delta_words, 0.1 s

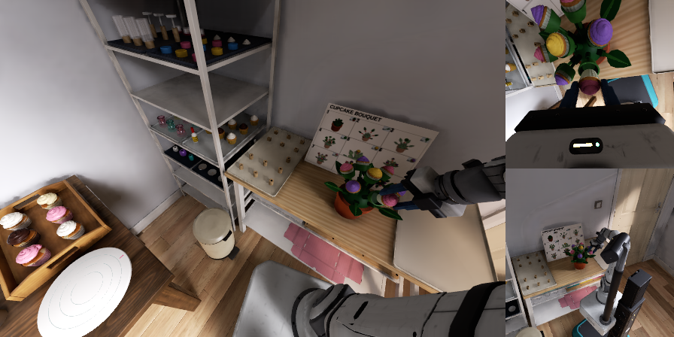R 393 407 259, -20 90 38, 65 42 -63, 42. Base. Camera 641, 0 74 68, 100 0 0

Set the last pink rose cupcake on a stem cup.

R down 6 away 4 tipaway 0 close 10 B500500500
